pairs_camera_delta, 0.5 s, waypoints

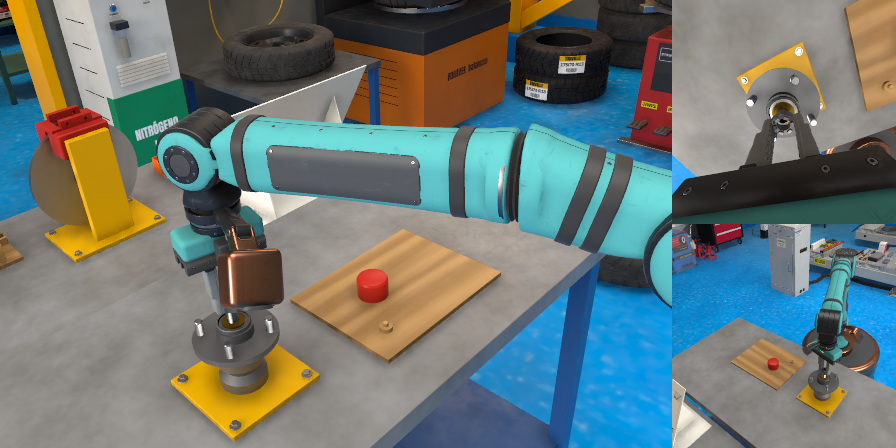R -145 103 882, 7 86 51, 85 -32 42, 26. Camera 689, -7 -86 -51

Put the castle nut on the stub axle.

position x=+1 y=+13 z=+8 grip=-26
